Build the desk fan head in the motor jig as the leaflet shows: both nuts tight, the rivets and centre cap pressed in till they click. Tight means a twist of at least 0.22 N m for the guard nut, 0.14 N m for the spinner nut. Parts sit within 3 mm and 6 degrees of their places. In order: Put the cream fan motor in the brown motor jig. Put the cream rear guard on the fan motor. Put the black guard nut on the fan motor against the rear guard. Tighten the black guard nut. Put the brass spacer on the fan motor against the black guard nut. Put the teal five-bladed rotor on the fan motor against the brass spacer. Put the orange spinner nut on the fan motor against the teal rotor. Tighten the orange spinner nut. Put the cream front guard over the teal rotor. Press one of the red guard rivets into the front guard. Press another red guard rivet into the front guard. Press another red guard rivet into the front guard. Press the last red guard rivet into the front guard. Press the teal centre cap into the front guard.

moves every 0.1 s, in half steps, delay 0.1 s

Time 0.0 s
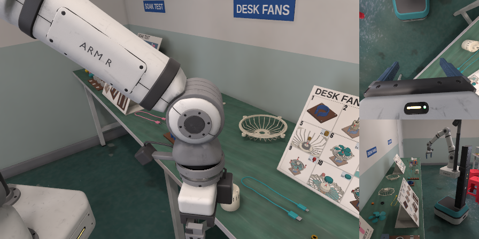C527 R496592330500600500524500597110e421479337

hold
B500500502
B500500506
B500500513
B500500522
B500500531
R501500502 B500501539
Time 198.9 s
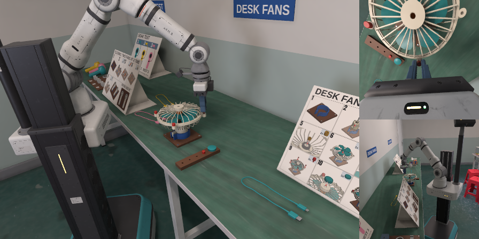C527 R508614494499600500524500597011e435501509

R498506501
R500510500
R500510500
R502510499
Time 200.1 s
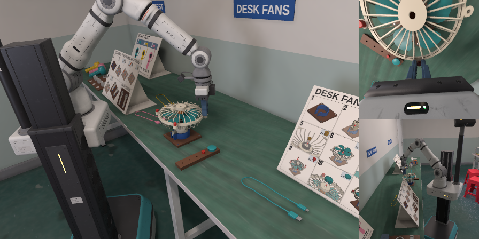C527 R510618493500600500524500597011e437503508

R500500500500500500500
hold
hold
hold
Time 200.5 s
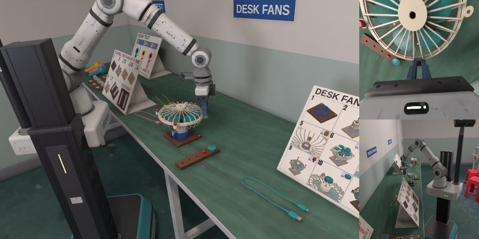C527 R510618493500600500524500597011e437503508

hold
R499498503
R496496506
R492494507
R491494505500500500514
R495496504500500500513
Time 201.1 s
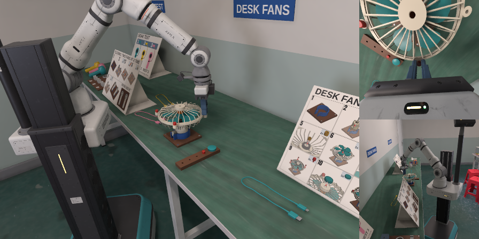C527 R509617494500600499524501597011e436502509

hold
hold
hold
hold
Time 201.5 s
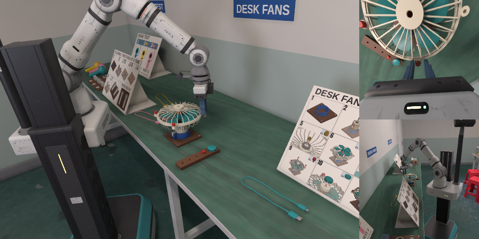C527 R508617495500600499523501597024e436501509

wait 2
R497478492500498500500
R497460484500492500500
R494466466500484500500
R493494450500474500500
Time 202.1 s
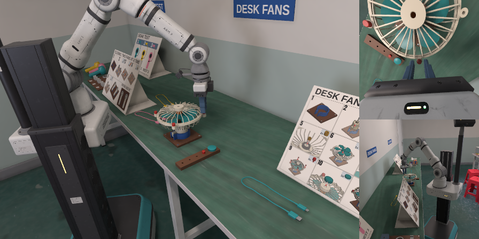C527 R508613493500600499521501598024e434500509

R493520432501466502500
R492534424501462502500
R489540421500460500500
R485540422500460500504
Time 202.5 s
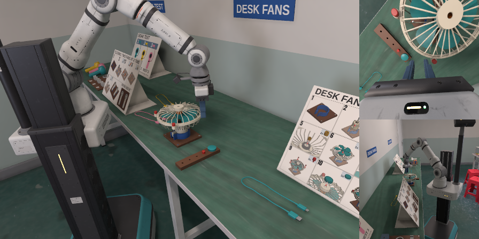C527 R507615481500600500500500600024e434502502

R484540425500460500500
R484546431500462500500
R489558446498470501500
R494562466498480501500
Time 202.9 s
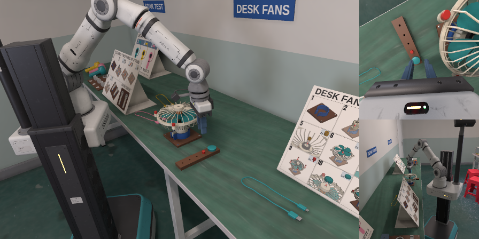C527 R504624466500600500473499596028e436507493

R498544484
hold
R500500500499500498503
hold
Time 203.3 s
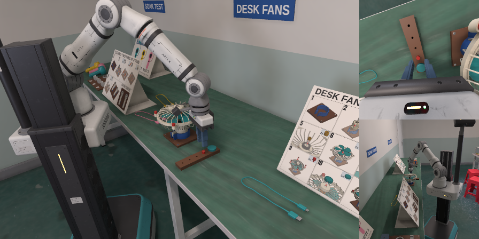C527 R503632461499600500464500593028e439512490

hold
R500498500500500500494
hold
hold
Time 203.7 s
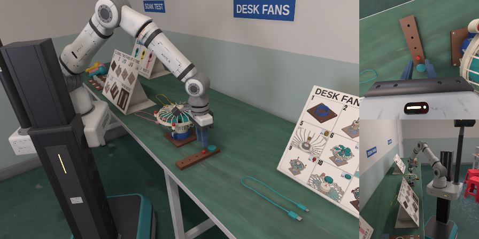C527 R503632461500600500464500593031e439512490

R500500500
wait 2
R502512499501488502500
R504524499501478502500
R504534499500476500500
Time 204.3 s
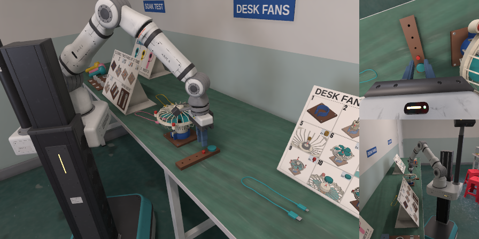C527 R503633461500600500462500592025e440513490

R504534499500480500500
R501534497500488500500
R501532497500494500500
R499520498
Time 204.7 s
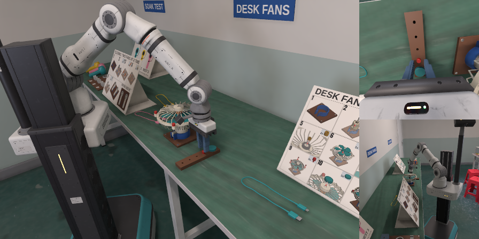C527 R504640461499600500449499586025e443517488

hold
hold
R500500500500500500475
hold
hold
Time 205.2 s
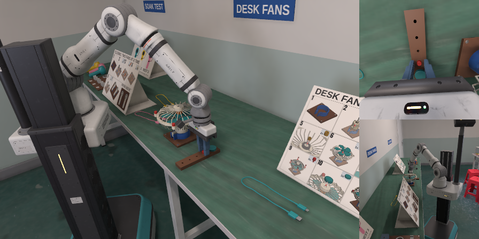C527 R504642460499600500449500586025e443519488

hold
hold
hold
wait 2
R500470500
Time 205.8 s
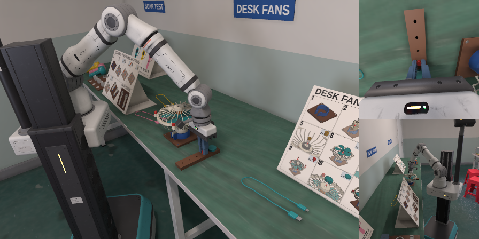C527 R504642460499600500449500586011e443519488

R501440504500496500500
R498414518500488500500
R492410537500478500500
R490408556500472500500
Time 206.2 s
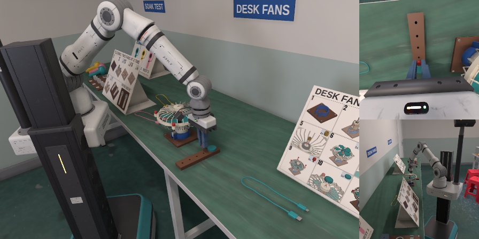C527 R504633461499600500446500584011e440513490

R489410570500470500500
R487416577501472502500
R488424579501472502500
R483438583501470502500
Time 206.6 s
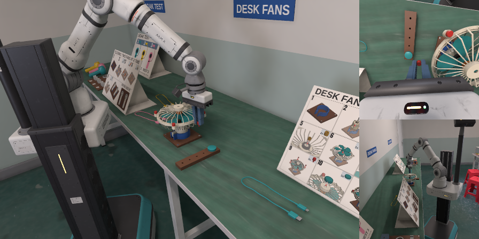C527 R501615474500600499430500572011e432500499

R478452588500470500500
R478466593500470500500
R478476599500472500500
R477486604503472501500
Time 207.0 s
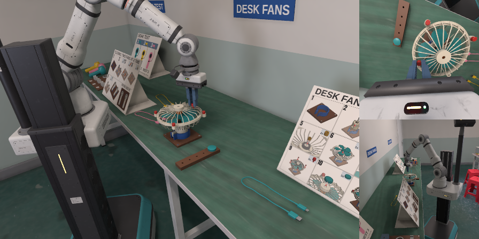C527 R497604491500600499417500556011e424492509

R477492608503470501500
R477498608500470500500
R478504605500472500500
R482520587502474499500
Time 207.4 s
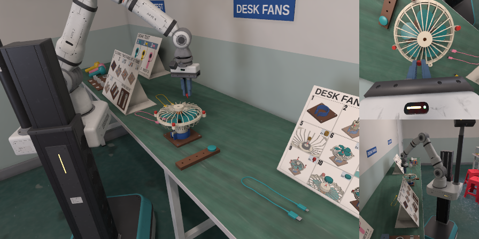C527 R493602513500600499407500538011e419488519

R488538562503476501500
R494548530503484501500
R497544510500494500500
R497526499
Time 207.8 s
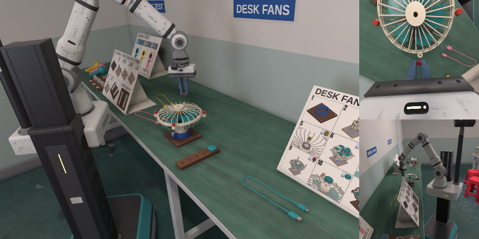C527 R490609526499600499403499523011e421489524

R499510498
hold
hold
hold
R497502499
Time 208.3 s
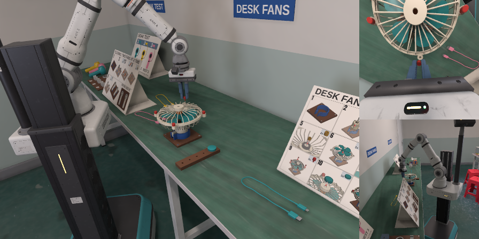C527 R490612526500600499403500523011e422490524

R495504498
R494506494
R494506494
R496508495
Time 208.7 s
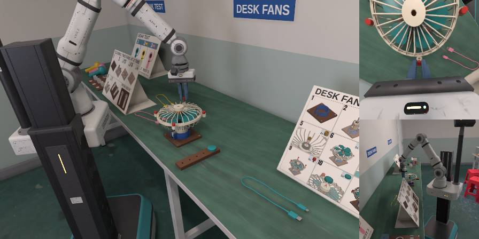C527 R489613525500600499403500523011e422490524

R497508499
R499506498
R500504500
R500504500
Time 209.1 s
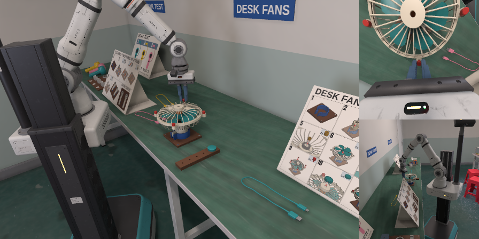C527 R489614524500600499403500523011e423490524

R500506500
R500508500
R500508500
R501510502
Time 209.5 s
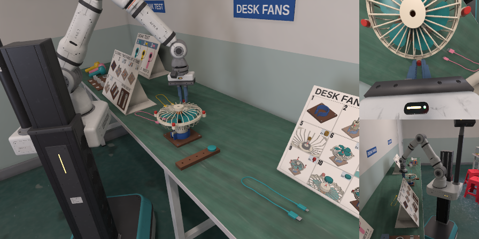C527 R489616524500600499403500523011e424490524

R499512503
R499512504
R500512506
R501514504
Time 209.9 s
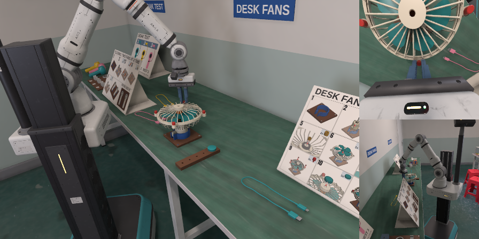C527 R489617525500600499403500523011e425491524

R501516502
R498516501
R497518497
R497518497
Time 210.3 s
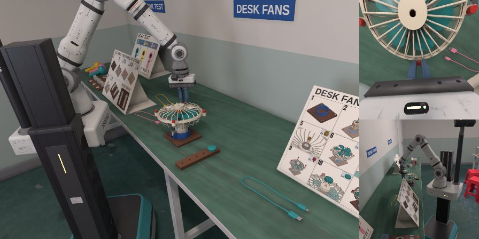C527 R489619526500600499403501523011e426492524

R502500499500500500500
hold
hold
hold
